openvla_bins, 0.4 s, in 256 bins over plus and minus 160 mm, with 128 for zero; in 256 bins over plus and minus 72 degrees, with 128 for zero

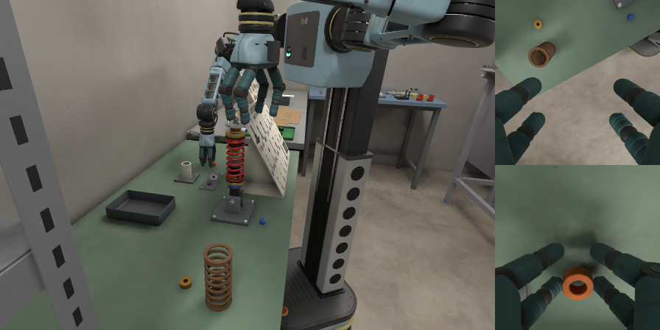R -175 -14 1225, -3 92 40, 9 -40 91, 22, tips 19 -19 131, 19 19 131, -19 22 132, -19 -22 132. L 10 -102 522, -3 91 41, 67 -28 68, 63, tips 18 39 131, 19 -40 131, -19 -40 131, -19 40 131. Base. Camera 511, 3 -91 -40

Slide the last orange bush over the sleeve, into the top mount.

128 123 126 128 128 128 50 128 128 128 128 128 128 128 126 127 128 130 127 128 128 128 128 128 128 145 128 128 128 128 128 128 128 128 128 128 128 128 128 128 128
